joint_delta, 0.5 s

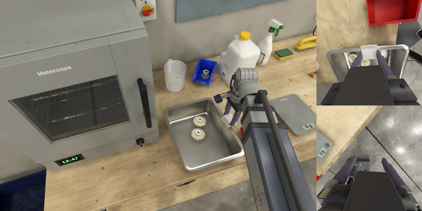R joints 5 108 152 0 -90 0, 709 -223 142, 0 0 -100, -8 -100 0, 80. L joints 24 37 32 0 -90 -69, 476 365 142, 0 0 -100, -70 -72 0, 43. Torso joints 791. Camera -77 363 856, 53 34 -78, 48 -88 -6

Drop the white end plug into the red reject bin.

L353496496504500657490
